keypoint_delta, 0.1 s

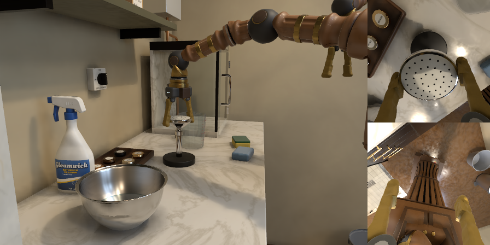R 502 30 909, 0 100 0, 87 0 49, 100. L -18 195 958, 0 100 0, 80 0 60, 93. Camera 349, 0 21 98, 100 0 0

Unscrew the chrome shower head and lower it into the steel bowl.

R501500499499500501499500501 L501499500505501503494500495
